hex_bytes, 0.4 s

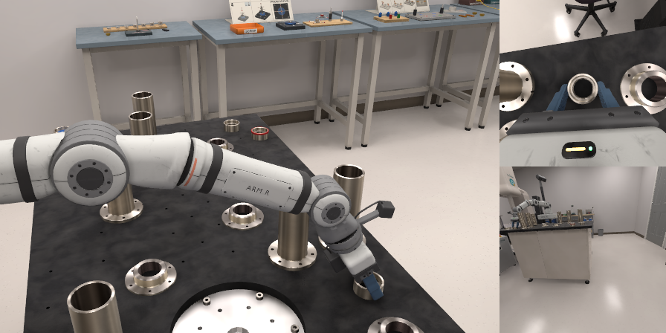R 222 607 681, 45 89 12, 25 0 -97, 56. Base. Camera 1420, 0 46 89, 100 1 0

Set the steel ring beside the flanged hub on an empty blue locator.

9857C94C884380A792957800800800
